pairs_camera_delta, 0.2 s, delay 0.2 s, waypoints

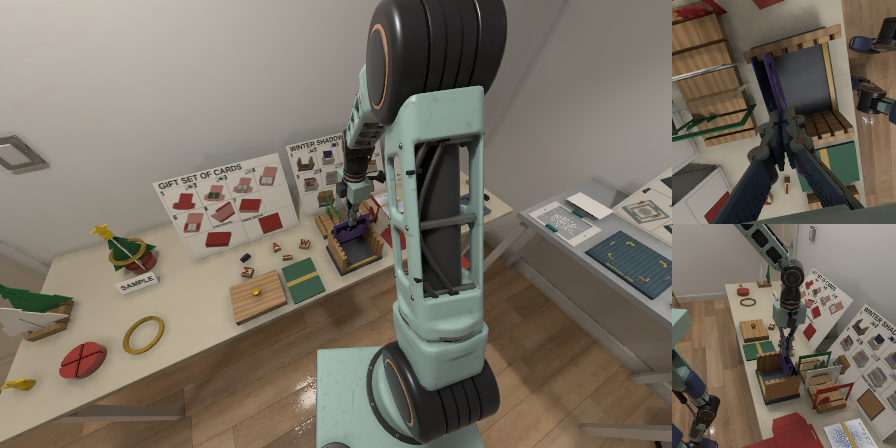R 52 -15 759, 1 65 76, 43 69 -59, 1. Base. Camera 737, 0 -65 -76

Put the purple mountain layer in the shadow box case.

position x=+2 y=+17 z=+21 rotation rx=-0.2 ry=-0.6 rz=+0.5 grip=-1 | base forward=+0 left=+0 turn_left=+0.0
